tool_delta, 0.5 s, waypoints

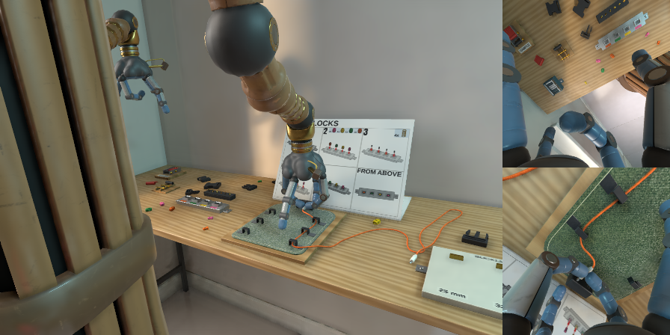R 133 385 876, 3 100 4, -82 0 57, 1, tips 0 -9 163, 140 0 161, 0 11 163, -73 0 179. L -400 75 1119, 0 100 0, 93 0 -36, 195, tips 0 110 179, 144 0 159, 0 -110 179, 26 0 114. Base. Camera 419, -2 27 96, 100 8 0

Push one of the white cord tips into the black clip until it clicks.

R500492489500500500499t500501499i500500500m500498499r500500500 L500500500500500500500t500500500i502500499r500500500 B500500500
